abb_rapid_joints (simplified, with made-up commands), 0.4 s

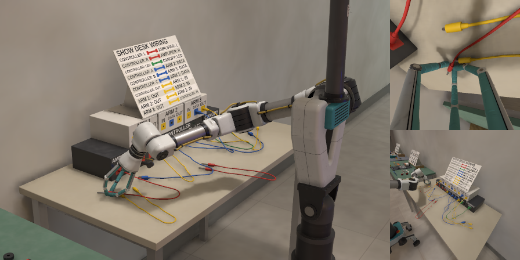R joints 70 1 -89 71 42 -65 -43, 733 184 9, 49 18 -85, -49 87 -10, 9, tips 0 -23 200, 0 0 198, -8 3 201. Torso joints 352. Base. Camera -568 1484 940, 54 -76 -35, -81 -58 1
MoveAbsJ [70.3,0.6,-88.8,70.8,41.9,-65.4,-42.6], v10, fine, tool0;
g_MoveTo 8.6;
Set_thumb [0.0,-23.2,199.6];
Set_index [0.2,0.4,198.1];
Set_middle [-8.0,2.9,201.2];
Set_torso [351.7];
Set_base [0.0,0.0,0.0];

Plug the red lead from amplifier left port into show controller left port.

MoveAbsJ [70.0,0.4,-89.0,70.1,42.1,-64.8,-42.9], v20, fine, tool0;
g_MoveTo 37.4;
Set_thumb [0.0,7.8,187.1];
Set_index [-33.2,-19.0,176.9];
Set_middle [33.2,-19.8,176.0];
Set_base [0.0,0.1,0.0];
